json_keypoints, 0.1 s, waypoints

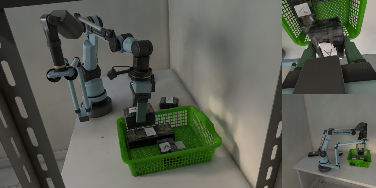R 195 -389 192, -14 0 -99, 11 -99 -1, 67. Camera 171 -1023 581, 5 89 -45, 99 -10 -9
{"arm": {"points": [212.1, -389.0, 311.1, 190.3, -345.9, 192.8, 199.6, -432.9, 191.7]}}

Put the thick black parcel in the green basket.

{"arm": {"points": [212.3, -400.2, 282.1, 192.7, -362.3, 163.4, 198.5, -440.0, 163.2]}}
